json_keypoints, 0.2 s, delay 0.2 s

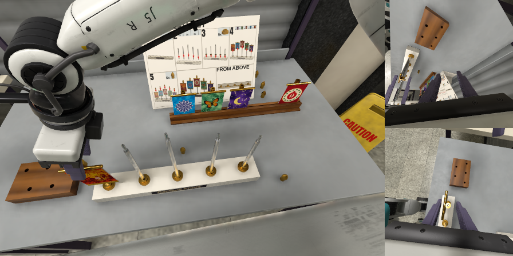R 338 194 195, 1 34 -94, 100 -3 0, 46. L 462 411 263, 42 -53 -74, 78 62 0, 51. Base. Head -10 55. Camera 141 -12 551, 56 -10 -82, -17 -99 0
{"right": {"points": [336.7, 153.6, 307.5, 304.8, 195.5, 194.8, 370.6, 193.3, 194.6]}, "left": {"points": [411.7, 474.5, 351.8, 489.2, 433.3, 262.7, 433.8, 389.2, 263.0]}, "base": [0.0, 0.0, 0.000], "head": [-0.172, 0.960]}

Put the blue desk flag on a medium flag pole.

{"right": {"points": [336.5, 153.6, 333.2, 304.6, 195.6, 220.4, 370.4, 193.4, 220.2]}, "base": [-0.1, 0.0, 0.000]}
